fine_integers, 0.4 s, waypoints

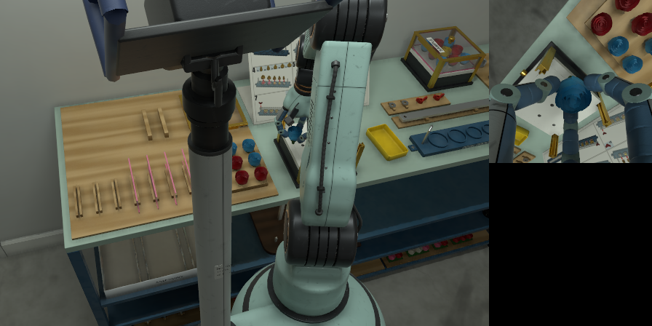R 349 -140 187, 0 1 -100, 97 24 0, 30, tips 0 -21 146, 22 13 146, -20 12 147. Base. Camera -389 317 1030, 60 -26 -75, -32 -94 7
34947,-14009,18702,-19289,-24671,-90,3035,0,-2132,14647,2181,1252,14636,-1982,1177,14655,0,0,0

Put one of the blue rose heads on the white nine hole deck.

34817,-22378,18392,-19326,-24699,27,1552,0,-1532,14447,1281,852,14336,-1112,605,14278,-2,-12,0
